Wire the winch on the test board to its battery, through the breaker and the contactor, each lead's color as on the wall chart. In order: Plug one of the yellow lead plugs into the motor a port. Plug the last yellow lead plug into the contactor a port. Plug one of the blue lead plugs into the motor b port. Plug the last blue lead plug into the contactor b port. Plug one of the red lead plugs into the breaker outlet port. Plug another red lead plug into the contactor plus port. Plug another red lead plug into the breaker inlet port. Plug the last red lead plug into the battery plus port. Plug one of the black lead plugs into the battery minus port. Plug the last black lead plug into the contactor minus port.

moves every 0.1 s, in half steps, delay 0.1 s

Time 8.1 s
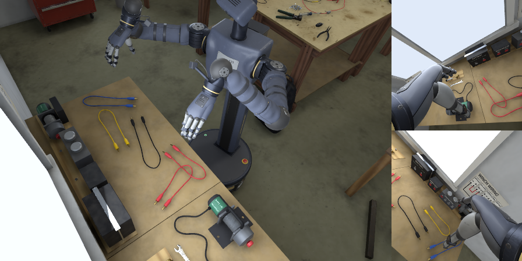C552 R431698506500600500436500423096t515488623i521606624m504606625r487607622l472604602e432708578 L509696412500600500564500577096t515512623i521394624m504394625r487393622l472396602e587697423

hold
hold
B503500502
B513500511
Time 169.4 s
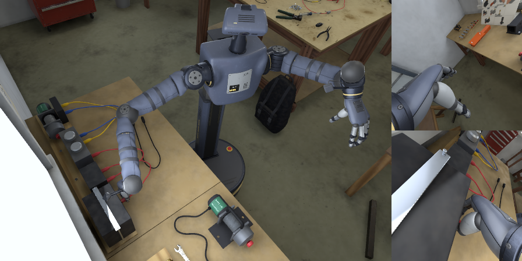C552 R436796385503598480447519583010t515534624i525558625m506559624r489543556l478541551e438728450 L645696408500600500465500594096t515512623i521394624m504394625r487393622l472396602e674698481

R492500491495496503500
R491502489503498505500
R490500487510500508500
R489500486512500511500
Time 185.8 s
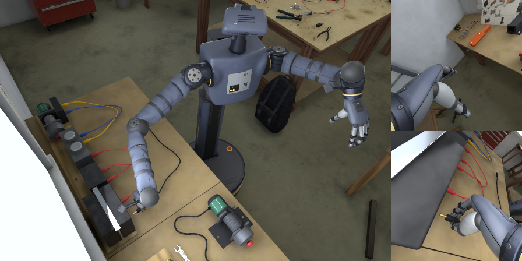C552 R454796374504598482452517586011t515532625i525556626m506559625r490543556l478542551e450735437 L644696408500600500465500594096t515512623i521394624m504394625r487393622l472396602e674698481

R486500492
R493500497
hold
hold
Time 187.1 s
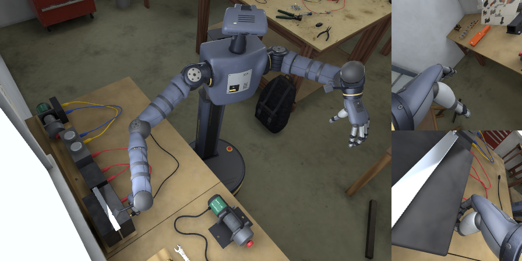C552 R449796370503598482452517586011t515532625i525556626m506558625r490543556l478542551e452735435 L644696408500600500465500594096t515512623i521394624m504394625r487393622l472396602e674698481

hold
Rt503517494i496487494m500495497
hold
Rt503521493i497486494m500493497
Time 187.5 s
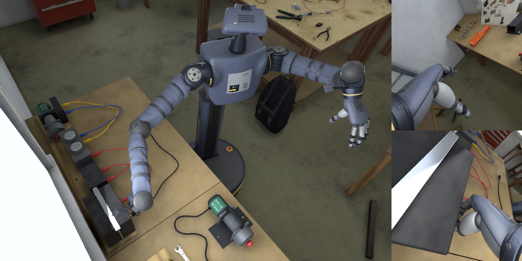C552 R449796370503598482452517586011t515532625i524557626m506558625r490543556l478542551e453735435 L645696408500600500465500594096t515512623i521394624m504394625r487393622l472396602e674698481

R496500500t505530488i497481492m500489495r500500501l500500501
R493498500t505533486i496480491m499488494
R491498496497498499500
R489498493494496499500i491479490r500501499
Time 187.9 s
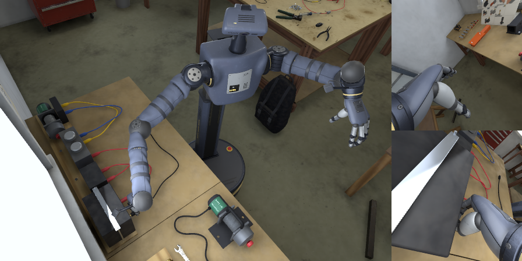C552 R449796370503598482452517586009t515532625i528555626m507558625r490543556l478542551e453735435 L645696408500600500465500594096t515512623i521394624m504394625r487393622l472396602e674698481

R491500494492494498500t506532485i489480489m500488494l500500499
R491500494490494499500
R491500494491494501500i494480490
R489500493494494501500
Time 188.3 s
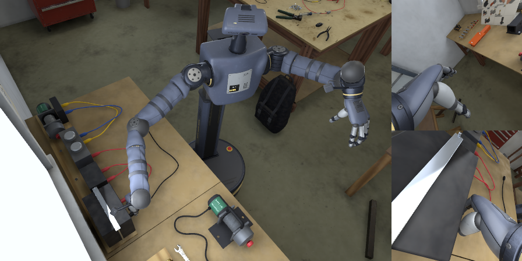C552 R447796369505597478449522583009t514533624i525555625m507558625r490543556l478542551e450734437 L645696408500600500465500594096t515512623i521394624m504394625r487393622l472396602e674698481

R488502491502496503500
R489502490509498506500
R489500490511500510500t510532486i497481491
R488498489511500510500
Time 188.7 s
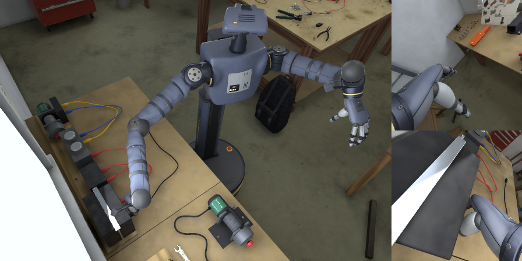C552 R446796369504598479446520582009t512533624i522556625m507558625r490544556l478542551e451734436 L645696408500600500465500594096t515512623i521394624m504394625r487393622l472396602e674698481

R486500490
R484500489497500502500t511532486i495480491m498488495
R483500492492500498500t506532486i495484493m498487493
R487500494493500497500
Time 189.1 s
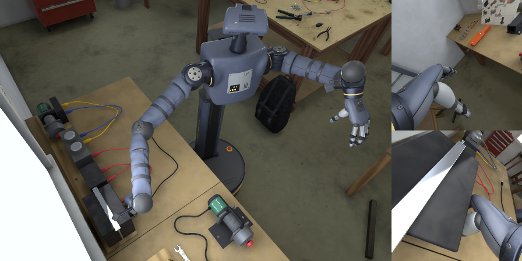C552 R445796368500599483446514583009t513533624i524556626m507558625r490544556l478542551e455734433 L645696408500600500465500594096t515512623i521394624m504394625r487393622l472396602e674698481

hold
R491500496497500499500
hold
hold
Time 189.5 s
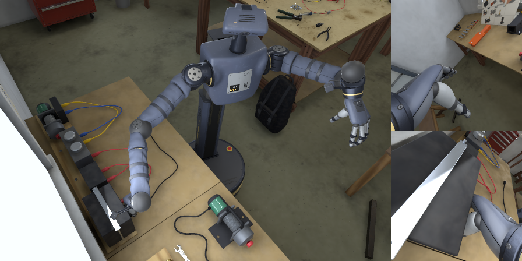C552 R445796368502598481446517582009t511533624i523556626m506558624r490544556l478542551e453734434 L645696408500600500465500594096t515512623i521394624m504394625r487393622l472396602e674698481

R492500498
R494500499
R496500500
R498500504
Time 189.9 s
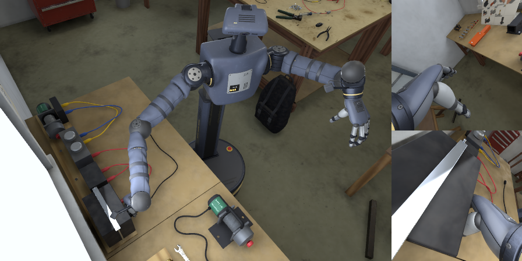C552 R445796368502598480446518582009t512533624i523556626m506558624r490544556l478542551e453734435 L645696408500600500465500594096t515512623i521394624m504394625r487393622l472396602e674698481

R500500504
R503502505
R505500504
R506500506t505532486
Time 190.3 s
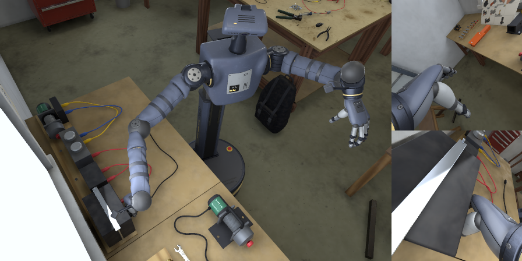C552 R445796368502598480446518582009t513533624i523556626m507558624r490544556l478542551e452734435 L644696407500600500465500594096t515512623i521394624m504394625r487393622l472396602e674698481

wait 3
Rt502517495i499491497m499493497
Rt499500500i500499500m500499500
Rt500499500i500502500m500501500
Rt500498500i500503500m500503500
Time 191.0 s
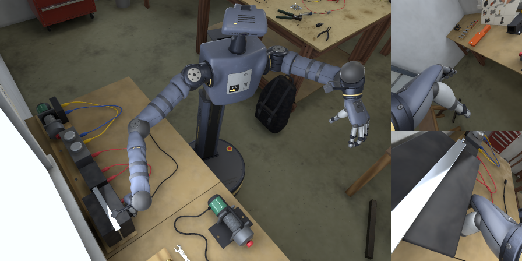C552 R445796368502598480446518582011t513531625i524556626m506558625r490544556l478542551e452734436 L644696407500600500465500594096t515512623i521394624m504394625r487393622l472396602e674698481

Rt500498499i500504499m500504499
Rt500494499i499510500m500508500r500499502l500499501
R500500500t501490500i500514500m500512501r500496504l501498505
Rt501493500i500511500m500509501r500499504l501499504
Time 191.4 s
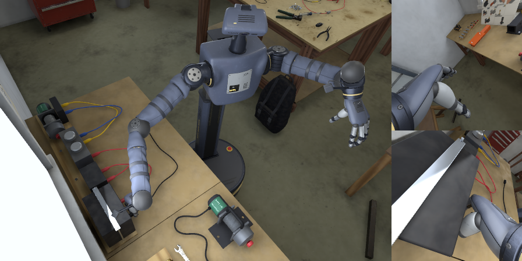C552 R446796369502598480446518582020t513528624i523562625m507563624r490543556l478541551e452734436 L645696408500600500465500594096t515512623i521394624m504394625r487393622l472396602e674698481

Rt501497500r500498504l501498504
Rt501500500r500500506l501499504
Rl501499504
hold
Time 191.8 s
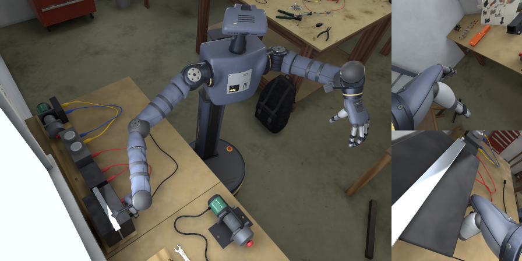C552 R446796369502598480446518582036t514521624i523572625m507572625r490540562l479539556e452734436 L644696408500600500465500594096t515512623i521394624m504394625r487393622l472396602e674698481

Rr500500502
Rl500500501
R501494502
R501486502
R502476503
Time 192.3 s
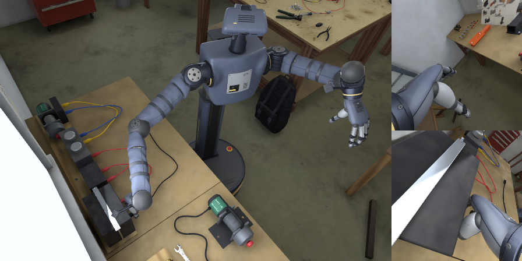C552 R446796369502598480446518582036t515521624i523573625m507572625r490540566l479539559e452734436 L644696407500600500465500594096t515512623i521394624m504394625r487393622l472396602e674698481

R508468505
R511462507
R516464511
R517472513
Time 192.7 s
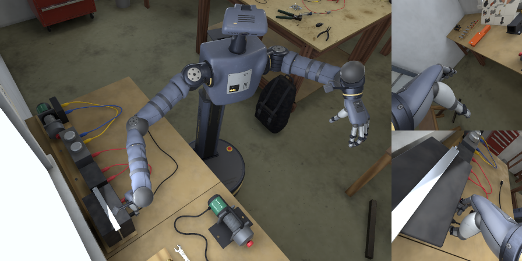C552 R448789370502598480446518582036t515521624i523573625m507572625r490540566l479539560e450732436 L644696408500600500465500594096t515512623i521394624m504394625r487393622l472396602e674698481

R512482511
R507490507
hold
hold
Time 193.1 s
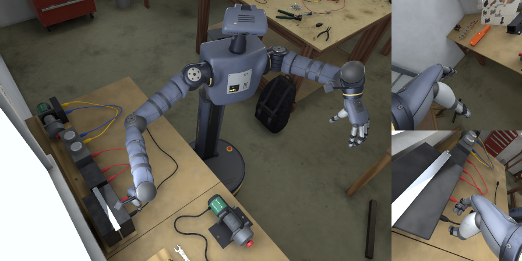C552 R451785372502598480446518582036t515521624i523573625m507572625r490540566l479539560e448730438 L644696408500600500465500594096t515512623i521394624m504394625r487393622l472396602e674698481

hold
R502498511500504500500
R500496523501508502500
R496496535503512501500
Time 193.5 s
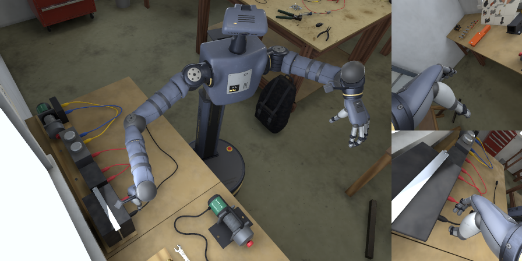C552 R451784374501598480447518583036t515521624i523573625m507572625r490540566l479539560e447730438 L644696407500600500465500594096t515512623i521394624m504394625r487393622l472396602e674698481

R495494548504516500500
R494492565504522500500
R495492579504528500500
R495494586504530500500
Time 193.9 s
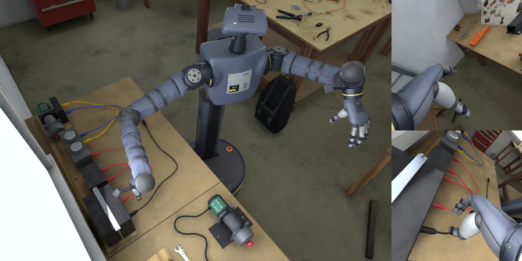C552 R450783386498598483460515590036t515521624i523573625m507572625r490540566l479539560e441727445 L644696407500600500465500594096t515512623i521394624m504394625r487393622l472396602e674698481

R494496589506532499500
R494498589507534500500
R494498589507534500500
R494498589506532499500
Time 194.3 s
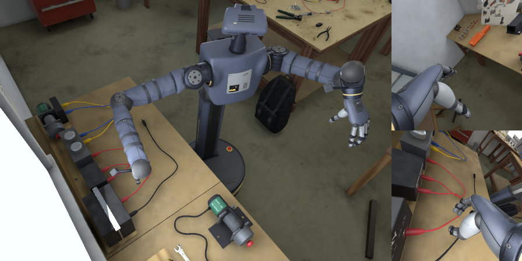C552 R448782405494599487483512598036t515521624i523573625m507572625r490540566l479539560e433718456 L644696408500600500465500594096t515512623i521394624m504394625r487393622l472396602e674698481

R497496589506534499500e480436555
R499496593506534499500
R499498593506534499500
R496498592506534499500e494438555
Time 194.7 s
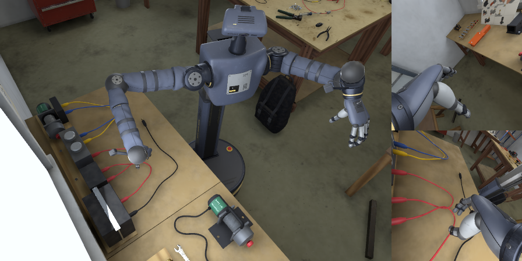C552 R447782426491599493508508599036t515521624i523573625m507572625r490540566l479539560e428703468 L644696408500600500465500594096t515512623i521394624m504394625r487393622l472396602e674698481

R492500592506534499500
R488504590503534498500
R488506590502534499500
R492510590502534496500
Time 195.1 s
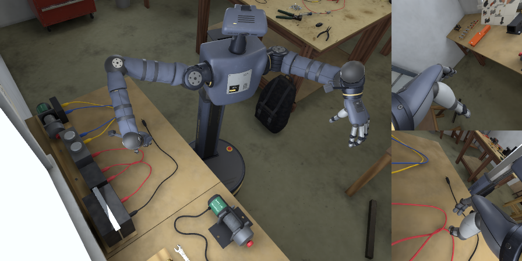C552 R446782446490600498534505594036t515521624i523573625m507572625r490540566l479539560e428689481 L644696408500600500465500594096t515512623i521394624m504394625r487393622l472396602e674698481

R495514590502534496500
R494518589501534497500e510468550
R493522587501534497500
R495526586502532499500
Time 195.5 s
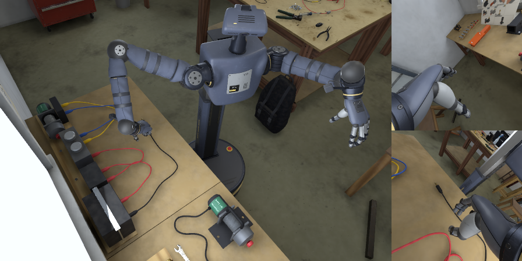C552 R444786466492600501557503582036t515521624i523573625m507572625r490540566l479539560e431679492 L645696408500600500465500594096t515512623i521394624m504394625r487393622l472396602e674698481

R495528586503532498500e507488538
R495534586502532496500
R495538583501532497500
R495536579502530499500
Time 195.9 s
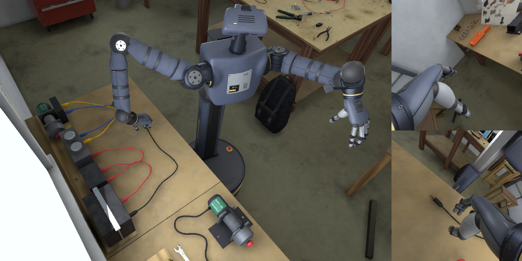C552 R444793486495600504576501565036t515521624i523573625m507572625r490540566l479539560e432677500 L645696408500600500465500594096t515512623i521394624m504394625r487393622l472396602e674698481

R497530570502526499500e499510529
R497524556502522499500
R498518542502516499500
R499510529502510499500
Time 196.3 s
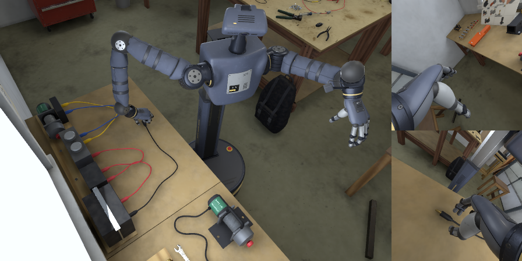C552 R443800500497600506587500549036t515521624i523573625m507572625r490540566l479539560e432678506 L644696408500600500465500594096t515512623i521394624m504394625r487393622l472396602e674698481

R499504517500506500500
R500502507500504500500
hold
hold
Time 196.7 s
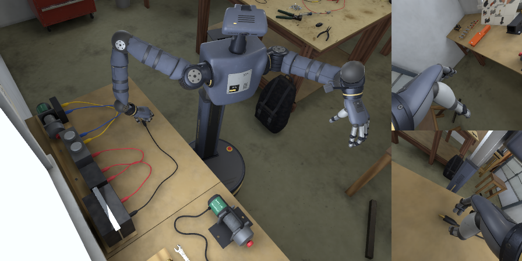C552 R443801503497600506589500545036t515521624i523573625m507572625r490540566l479539560e432679509 L644696408500600500465500594096t515512623i521394624m504394625r487393622l472396602e674698481

hold
R500504500
R502508499
R501514497500498500500
R500518496
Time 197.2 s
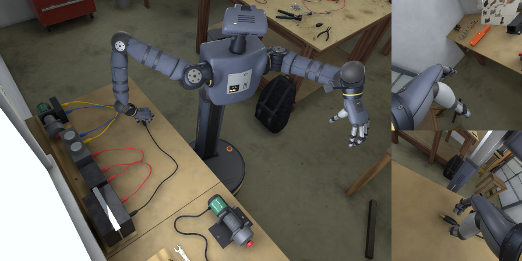C552 R443802503497600506589500546036t515521624i523573625m507572625r490540566l479539560e432680508 L644696408500600500465500594096t515512623i521394624m504394625r487393622l472396602e674698481

R500520496
R502520499
R501514502
R500506500
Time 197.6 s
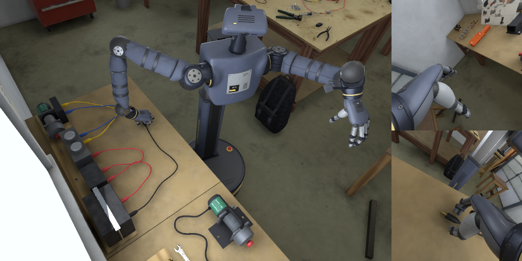C552 R443807502497600506589499546036t515521624i523573625m507572625r490540566l479539560e430684505 L644696407500600500465500594096t515512623i521394624m504394625r487393622l472396602e674698481

R502502499
hold
R501500502
hold
Rt500504500i500496500m500496500
